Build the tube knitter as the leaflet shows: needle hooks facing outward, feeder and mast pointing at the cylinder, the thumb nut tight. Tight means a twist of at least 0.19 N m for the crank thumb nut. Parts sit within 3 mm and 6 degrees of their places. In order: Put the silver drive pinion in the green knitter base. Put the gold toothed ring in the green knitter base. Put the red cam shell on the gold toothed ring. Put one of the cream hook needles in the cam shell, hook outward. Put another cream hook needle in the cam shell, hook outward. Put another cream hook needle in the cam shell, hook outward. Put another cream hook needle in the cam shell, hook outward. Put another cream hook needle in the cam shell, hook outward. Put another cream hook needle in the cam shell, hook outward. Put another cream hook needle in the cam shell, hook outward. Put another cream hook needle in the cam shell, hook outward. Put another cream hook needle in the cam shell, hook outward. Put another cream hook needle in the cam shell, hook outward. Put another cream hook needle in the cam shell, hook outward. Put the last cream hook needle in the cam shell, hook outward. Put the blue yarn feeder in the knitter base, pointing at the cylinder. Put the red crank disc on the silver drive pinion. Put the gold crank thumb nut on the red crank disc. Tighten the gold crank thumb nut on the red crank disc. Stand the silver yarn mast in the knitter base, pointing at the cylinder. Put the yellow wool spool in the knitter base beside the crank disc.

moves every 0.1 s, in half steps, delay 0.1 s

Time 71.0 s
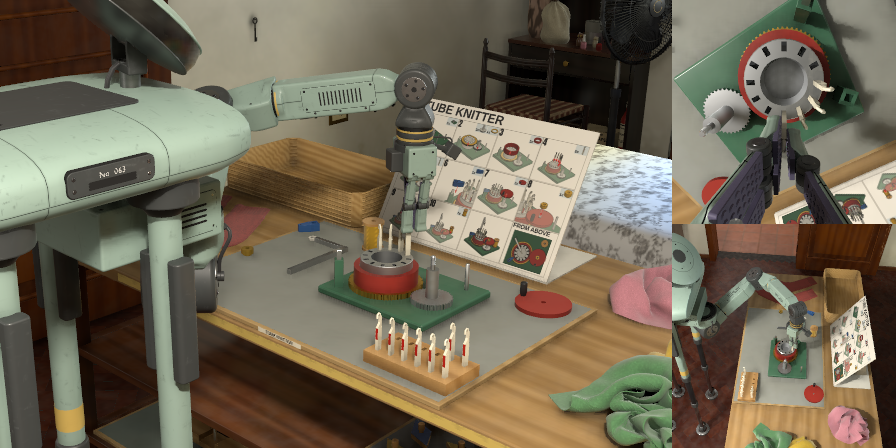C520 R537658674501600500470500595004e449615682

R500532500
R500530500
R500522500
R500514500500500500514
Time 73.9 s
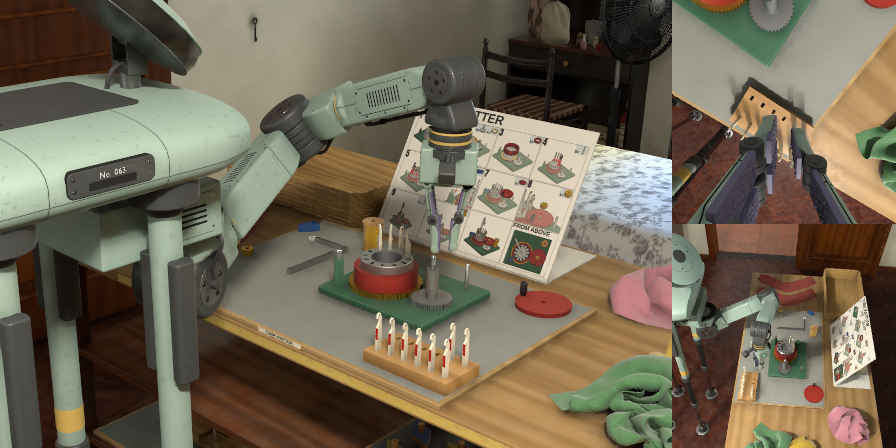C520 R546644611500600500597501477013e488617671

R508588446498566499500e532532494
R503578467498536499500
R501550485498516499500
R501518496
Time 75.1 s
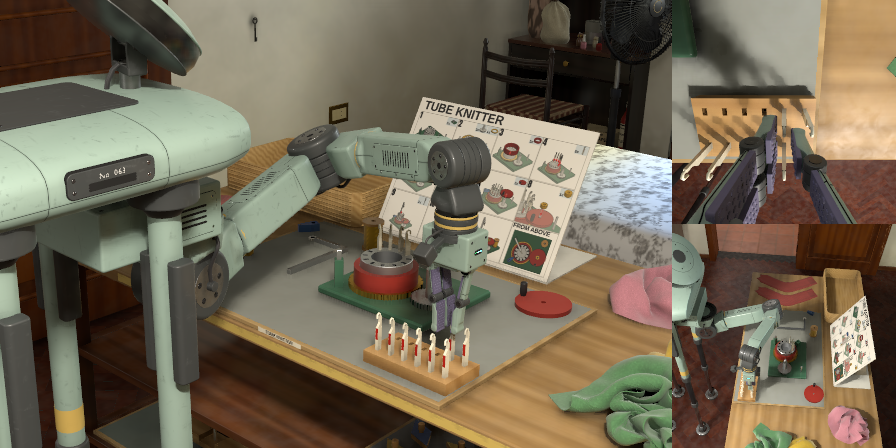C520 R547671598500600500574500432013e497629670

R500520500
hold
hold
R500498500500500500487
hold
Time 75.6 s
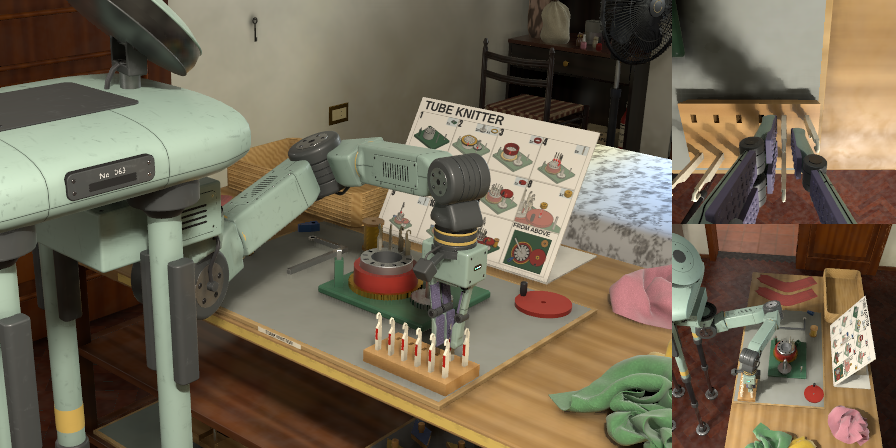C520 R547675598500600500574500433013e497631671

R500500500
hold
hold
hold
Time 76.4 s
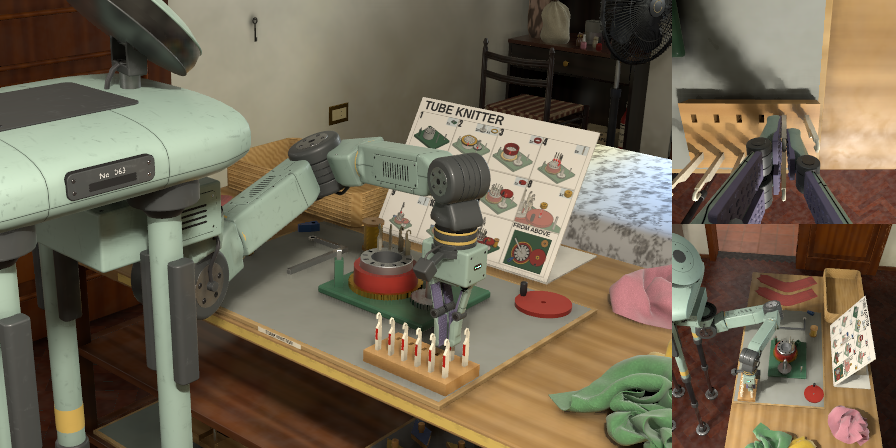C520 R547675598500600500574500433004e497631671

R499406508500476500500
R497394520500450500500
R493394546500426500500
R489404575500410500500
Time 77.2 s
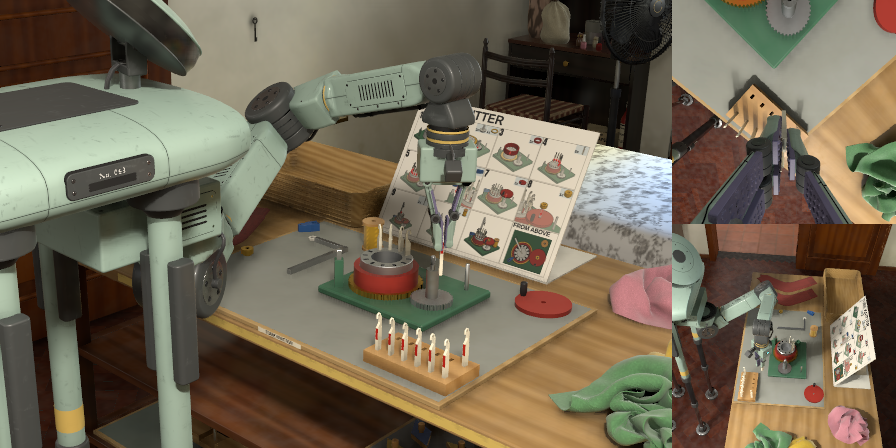C520 R544642619500600499599500512004e477611673

R480512626502406501500
R481522623502406501500e437516523
R485534619502406501500e445524524
R484544615502410501500
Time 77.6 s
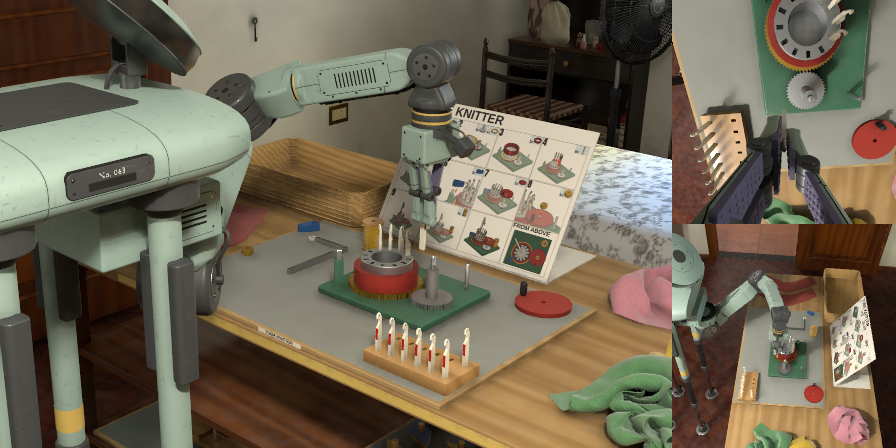C520 R540643646500600499567501574004e460610678

R485550594502434501500
R490548566503464499500
R497530533503486499500
R499512510
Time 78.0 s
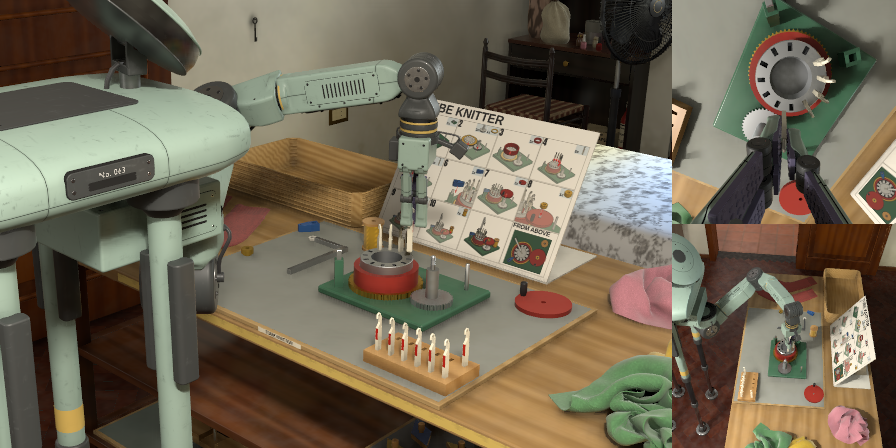C520 R538653667500600500524500597004e451614681

R500500500500500500500
hold
R501500498
hold
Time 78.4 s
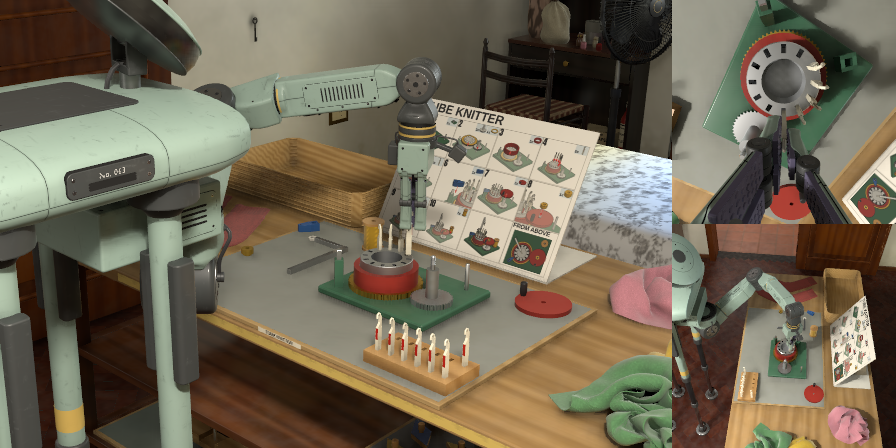C520 R538655668500600500522500598004e450614681

R501504498
R500508500
R500512500
R500510500
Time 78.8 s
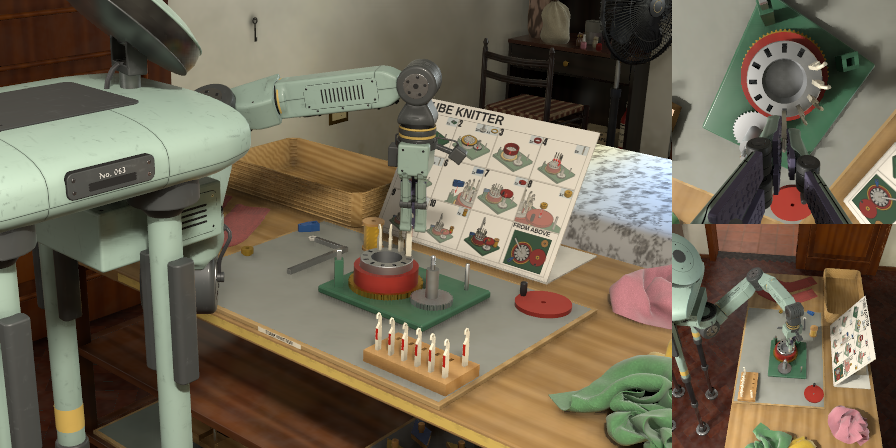C520 R538656668500600500522500598004e451615681

R500508500
R500508500
hold
hold
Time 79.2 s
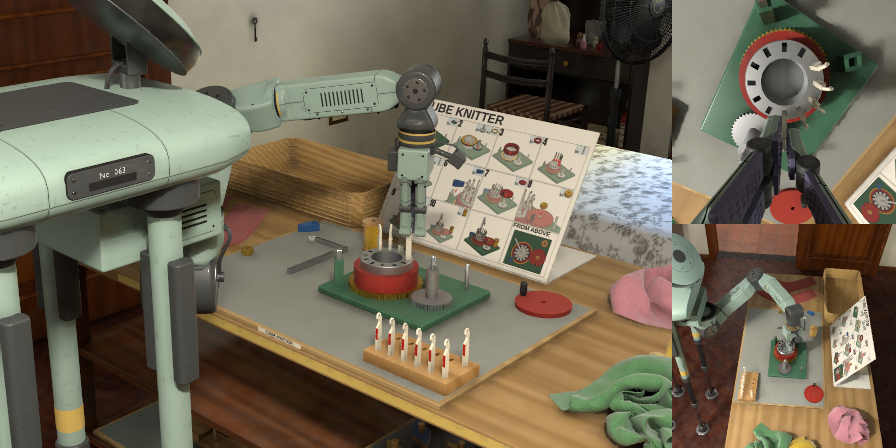C520 R538658668500600500522500598004e450615682

hold
R500512500
R500526500
R500532500
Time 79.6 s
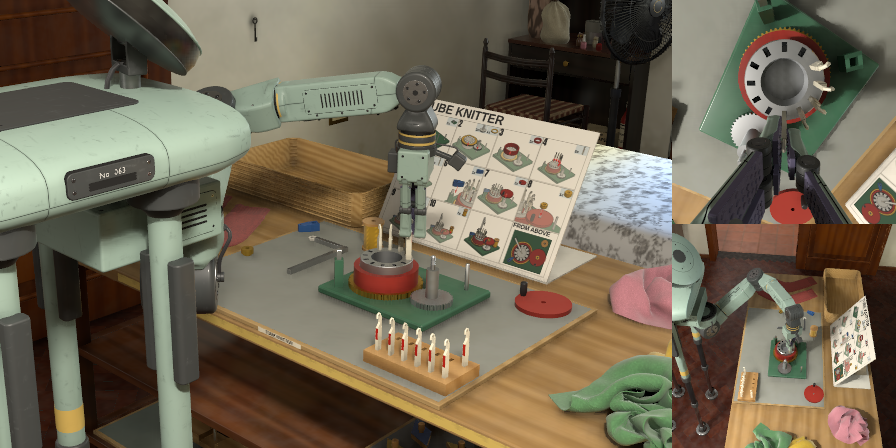C520 R538659668500600500522500598004e450616682

R500530500
R500522500
R500514500500500500514
R500506500500500500503
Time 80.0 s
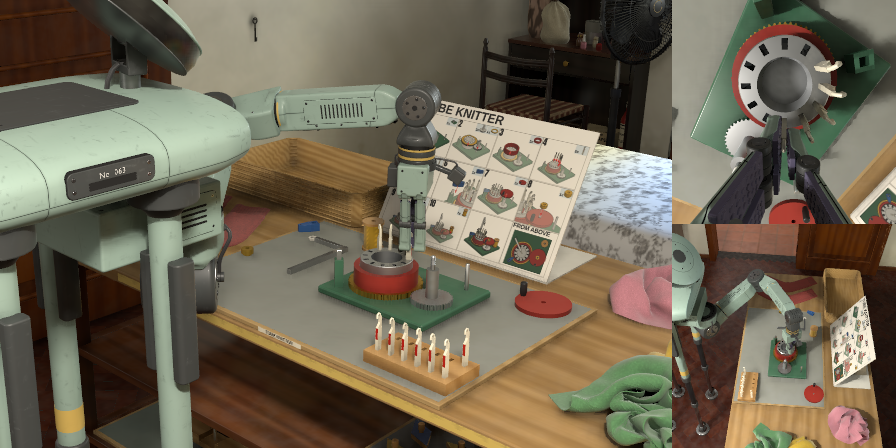C520 R538665668500600500522500598004e450618683

hold
hold
hold
hold
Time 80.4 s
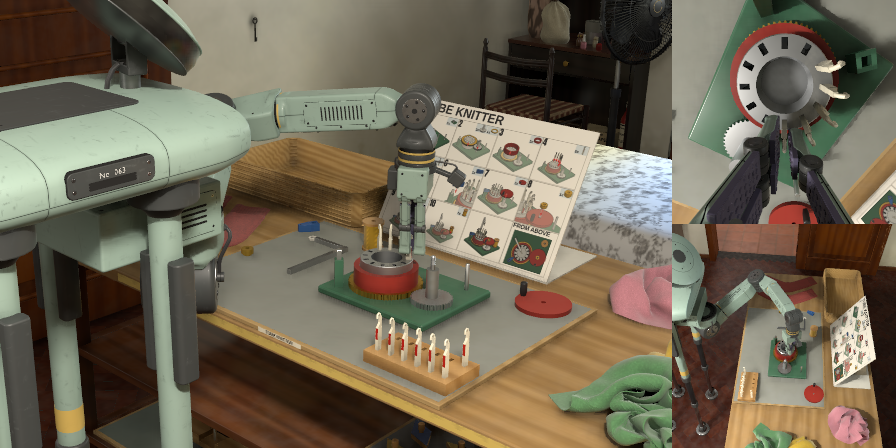C520 R538666668500600500522500598008e450619683

R500474500
R500446500
R501426498500502500500
R501418490500512500505
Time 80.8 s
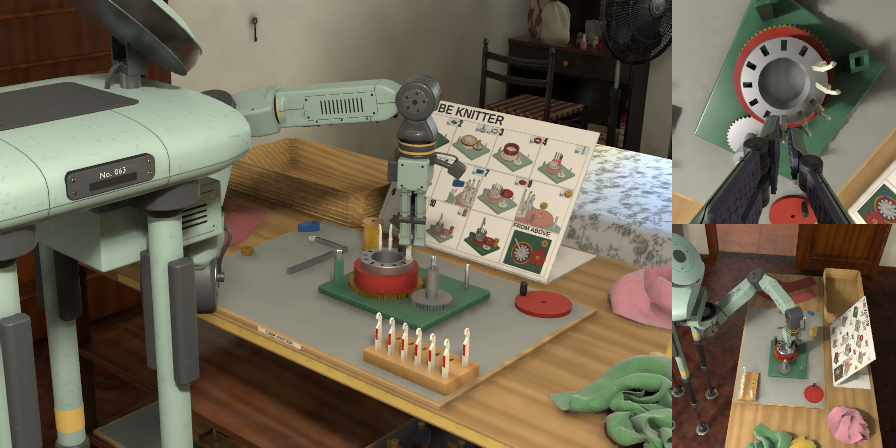C520 R538660668500600500522500598008e450616682

R509418461500542500500
R516426427500572500500
R522452400499586502500
R522480385499590502500
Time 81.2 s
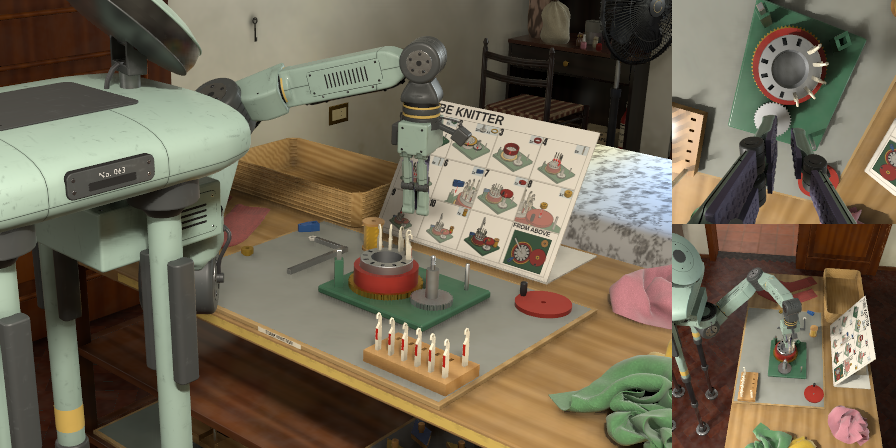C520 R539643660501600500549500587013e456611679

R524502379500592500500
R523512383500588500500
R524522381500590500500
R525530384500590500500
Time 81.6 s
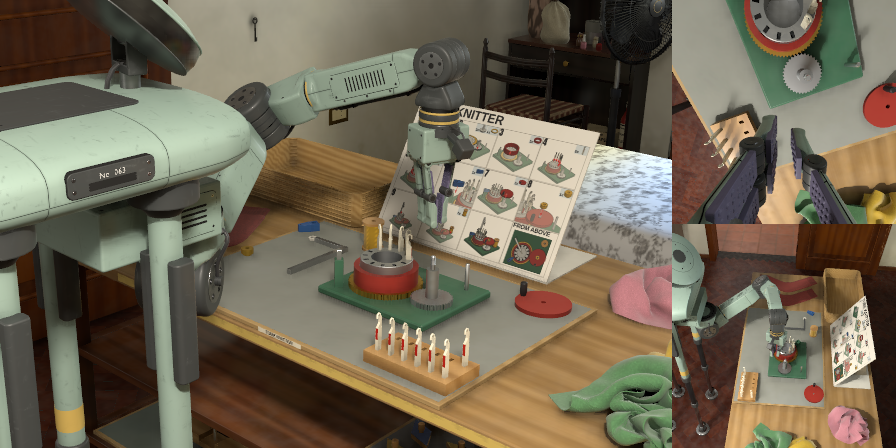C520 R544642635500600500592500538013e471613677

R524538386498590499500
R522544385497590501500
R522554391498588499500
R518562403498582499500e569526464
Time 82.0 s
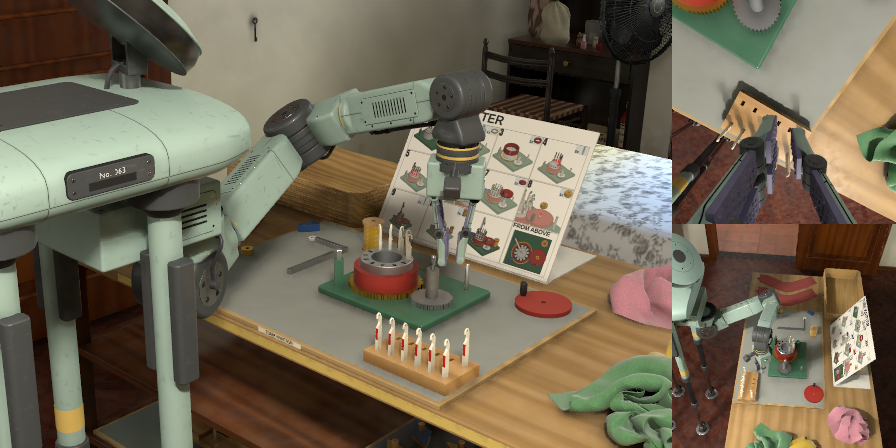C520 R549649611500600500596500473013e490619671

R514564429498558499500e538508475
R509558455500532500500e522508486
R505536480498514499500
R502514494
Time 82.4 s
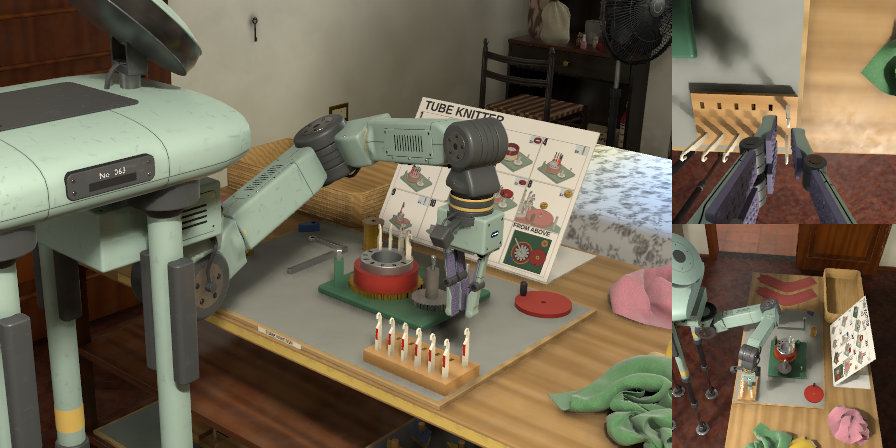C520 R552663594499600501575501433013e501623665

hold
hold
R499506502
R499516502
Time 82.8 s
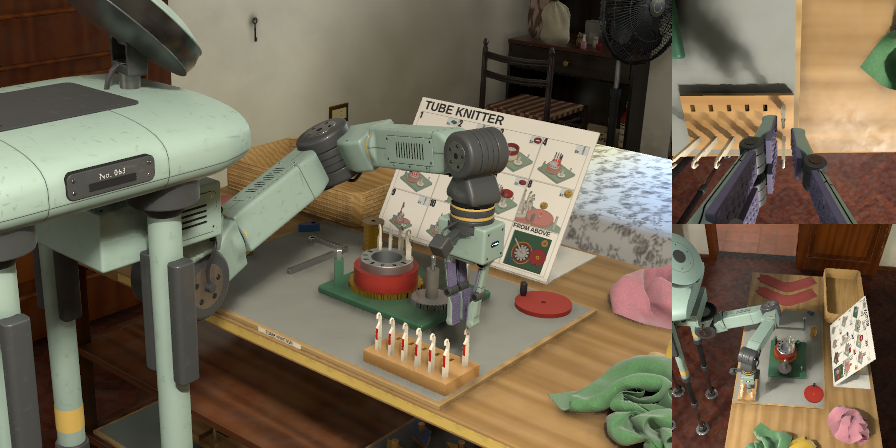C520 R552664593500600500573500432013e501624665

R499532502
R500544500
R500542500
R500534500
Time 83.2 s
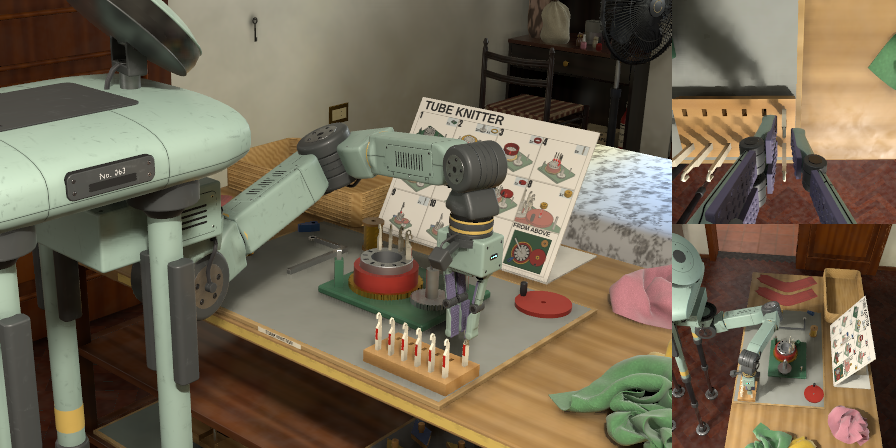C520 R552671593500600500573500432013e501627666

R497520501
hold
R500500500
R502498501500500500487
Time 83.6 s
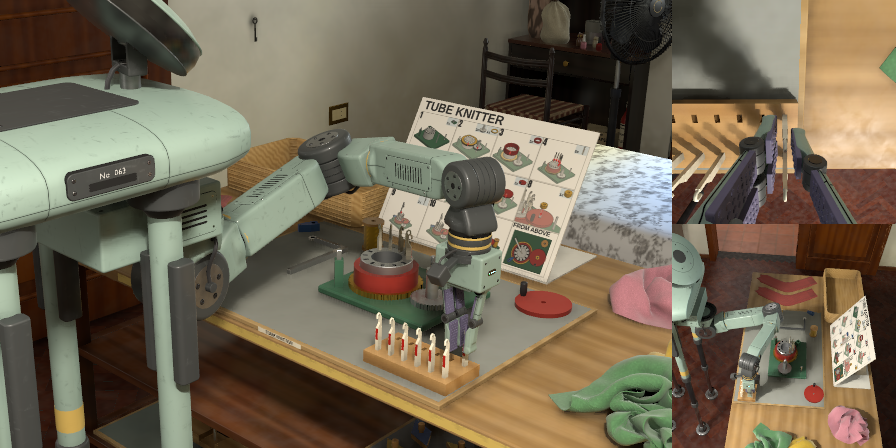C520 R552675594500600500573500432013e501629667

hold
R500500500
hold
hold
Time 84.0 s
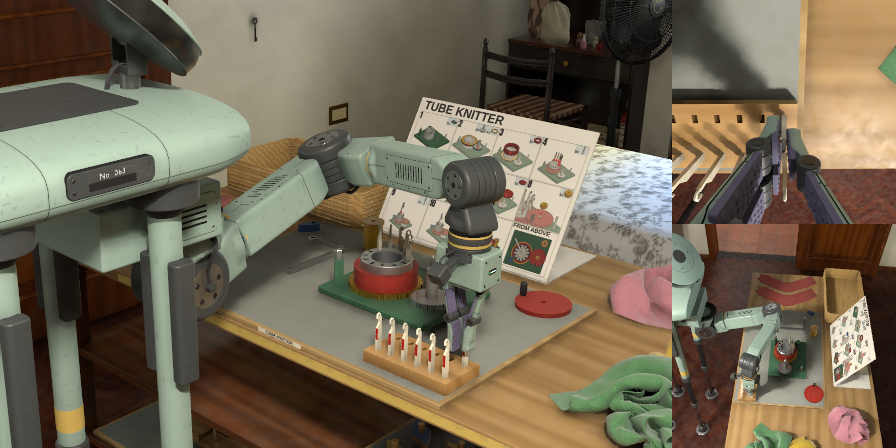C520 R552675594500600500573500432005e501629667

hold
hold
hold
R500474500
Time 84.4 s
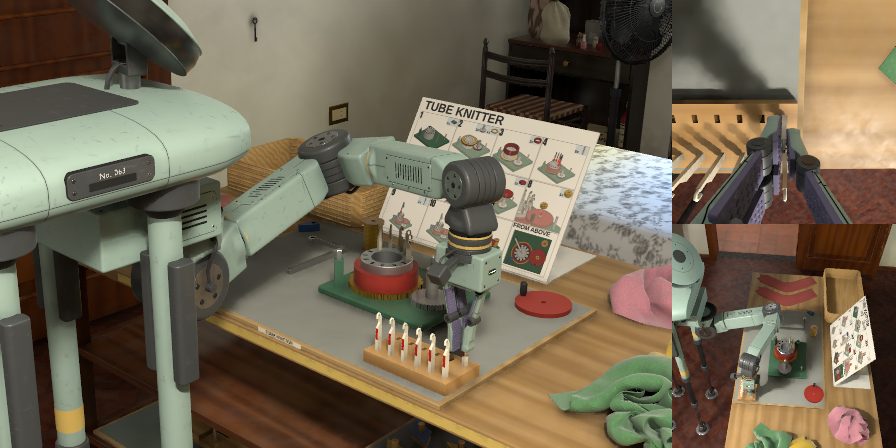C520 R552675594500600500573500432004e501629667

R500446500500498500500
R497420508500492500500
R494410523502480501500
R486422559502456501500
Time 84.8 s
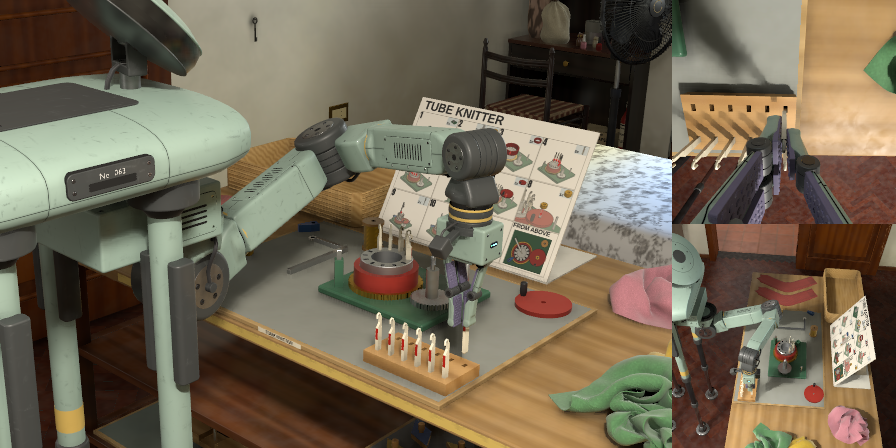C520 R552662595500600500576500435004e500624666

R478442590500436500500
R471460610500424500500
R470476614500424500500
R472486613502424501500
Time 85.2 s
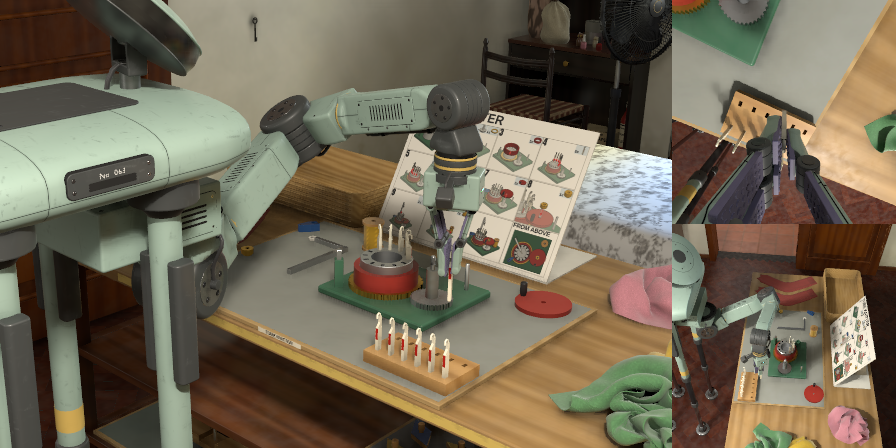C520 R547651614500600499597499477004e486617672

R471490617501422503500
R470496619501422503500
R471502617500424500500
R471508617502424501500
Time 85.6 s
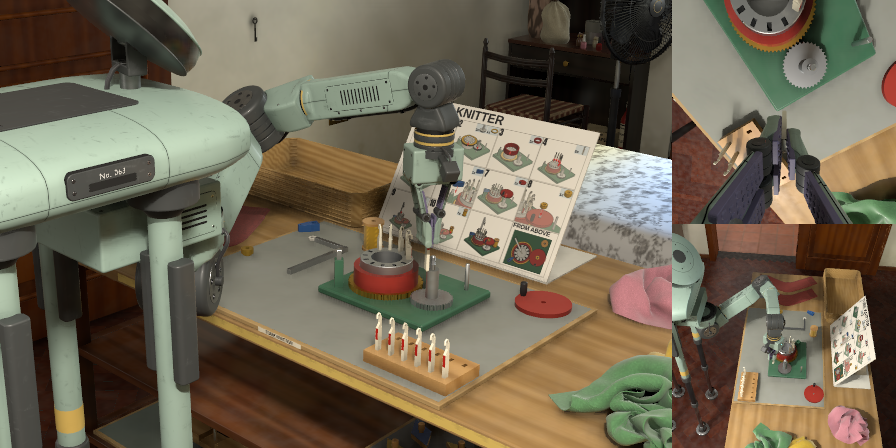C520 R541649639500600499594500534004e466614679

R471514610502428501500
R477524587502450501500
R484530564502472501500
R493520533500488500500
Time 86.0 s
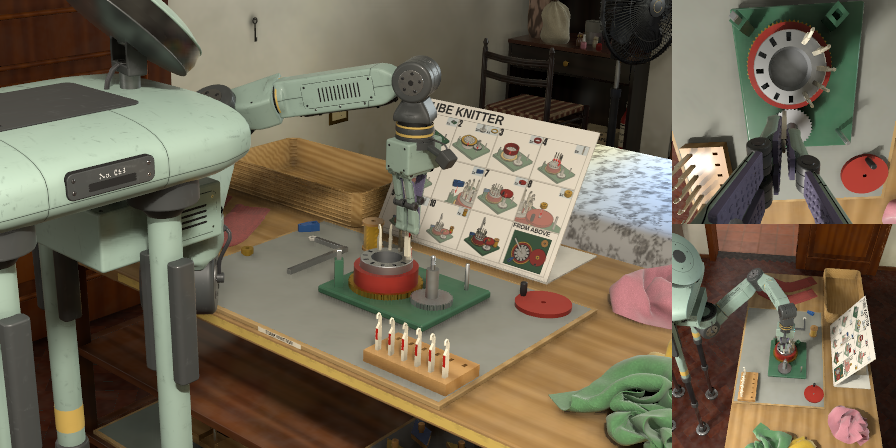C520 R535653660500600500570500571004e451615681

hold
hold
R501500498
hold
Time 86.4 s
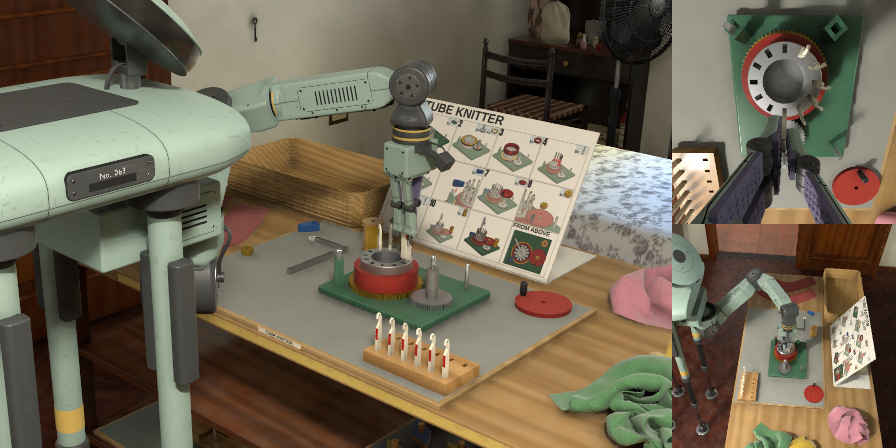C520 R535655663500600500568500574004e449616682

hold
R500502500
R502508501
R502510501
R500510500
R500510500
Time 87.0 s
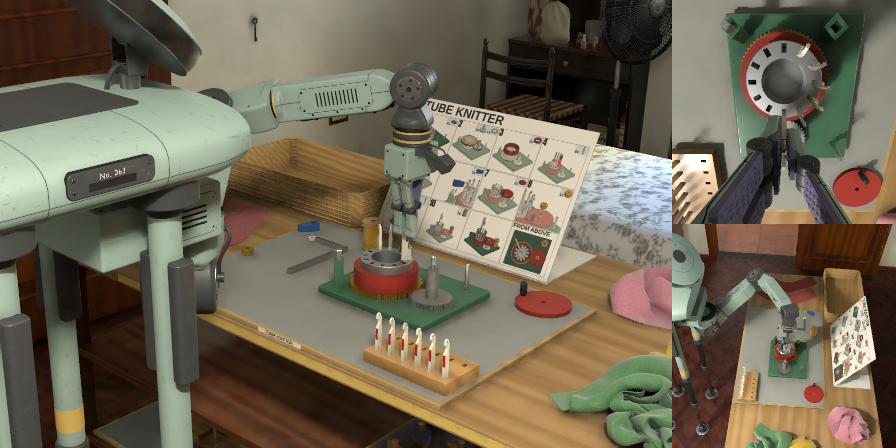C520 R535656663500600500568500573004e449617682

R500510500
R500506500
hold
hold
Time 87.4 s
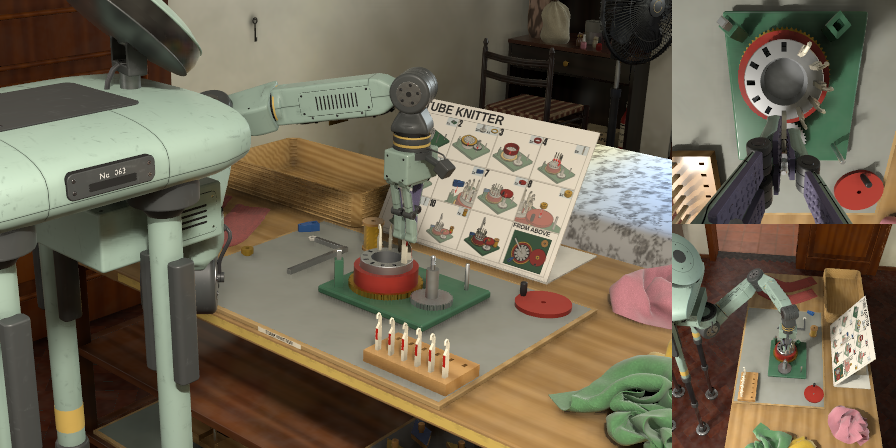C520 R535658663500600499568501573004e449617683

R500512500
R500526500
R500532500
R500530500
